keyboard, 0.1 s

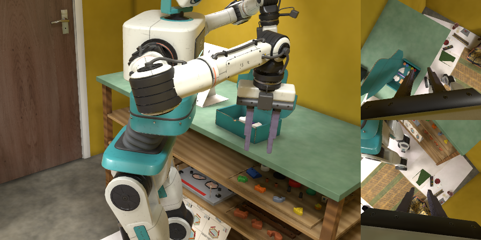R 213 462 916, 1 100 9, 98 1 -18, 43. L 346 415 1426, 17 98 -4, -19 0 -98, 44. Base. Camera 722, 2 40 92, 100 -4 0

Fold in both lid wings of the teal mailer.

B 0 0 3.7
